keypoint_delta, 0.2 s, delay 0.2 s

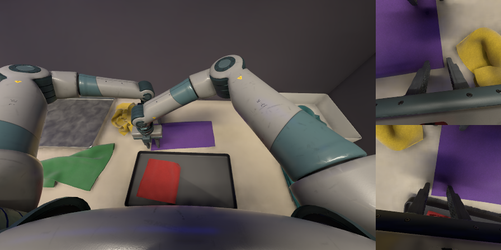R -185 663 319, -3 100 0, 100 3 7, 42. L -194 663 459, -3 100 0, -100 -3 -6, 42. Base. Camera 677, 0 82 57, 100 0 0

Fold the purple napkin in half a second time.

R503504500509500501489500499 L503504499507500500489501499 B500500500
